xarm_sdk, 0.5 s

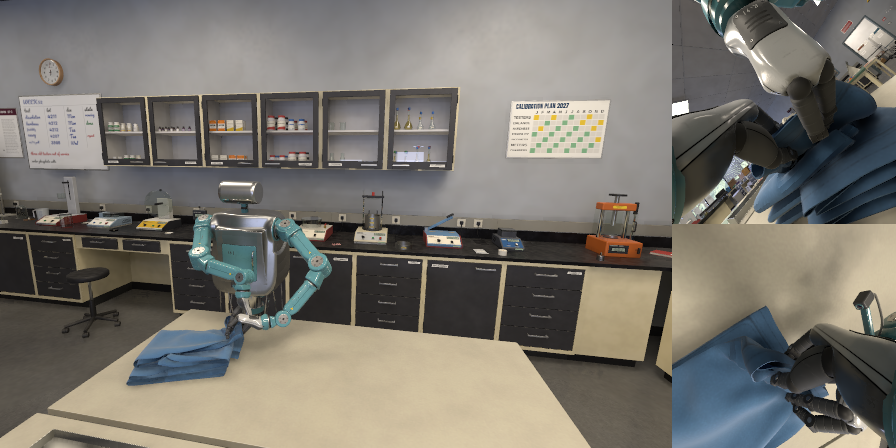R 439 141 96, 60 -43 -68, -33 63 -70, 1, tips 14 36 125, 21 52 126, 4 53 126. L 492 165 96, 42 -63 -66, -31 59 -75, 0, tips 16 -37 125, 22 -51 126, 5 -49 125. Base. Camera 1535 862 778, -96 -23 -18, -24 97 1
right.set_servo_cartesian([438.9, 141.3, 96.3, -134.0, 13.6, -138.6])
right.set_gripper_position(10)
right.move_thumb(14.5, 36.4, 125.1)
right.move_index(21.3, 52.3, 125.8)
right.move_middle(4.0, 52.6, 125.7)
left.set_servo_cartesian([492.3, 164.9, 96.2, -131.3, 3.0, -149.0])
left.set_gripper_position(0)
left.move_thumb(15.6, -37.1, 124.9)
left.move_index(21.7, -50.8, 125.8)
left.move_middle(4.9, -49.2, 124.8)
base.move(0.0, 0.0, 0.0)

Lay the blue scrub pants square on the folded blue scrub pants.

right.set_servo_cartesian([436.7, 141.5, 97.6, -136.3, 13.9, -139.2])
right.set_gripper_position(312)
right.move_thumb(15.1, 21.9, 124.4)
right.move_index(20.9, 71.6, 125.2)
right.move_middle(4.1, 71.5, 125.2)
left.set_servo_cartesian([492.1, 165.4, 96.7, -131.3, 3.0, -149.1])
left.move_thumb(18.3, -67.7, 110.3)
left.move_index(18.5, -29.6, 115.4)
left.move_middle(5.0, -40.4, 119.6)
base.move(0.0, 0.1, 0.0)
